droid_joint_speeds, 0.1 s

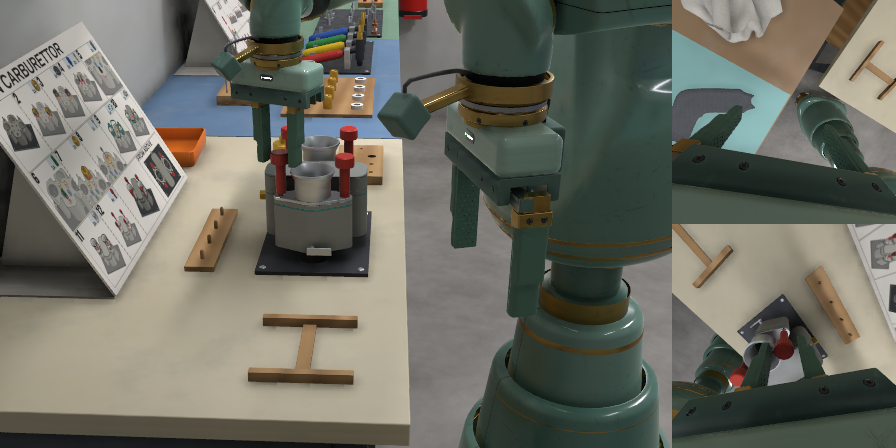R joints 76 23 -76 104 -150 125 165, 424 -63 153, 0 0 -100, 76 -65 0, 36. L joints 12 102 -10 122 128 -97 60, 335 430 222, 0 0 -100, 0 -100 0, 110. Torso joints 379. Base. Camera 590 1008 529, -20 -89 -40, -98 22 -1

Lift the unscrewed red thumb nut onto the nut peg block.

[0.00, 0.00, 0.00, 0.00, 0.00, 0.00, 0.00, 0.73, 0.00, 0.00, 0.00, 0.00, 0.00, 0.00, 0.00, 0.00, 0.000, 0.000, 0.000, 0.00]
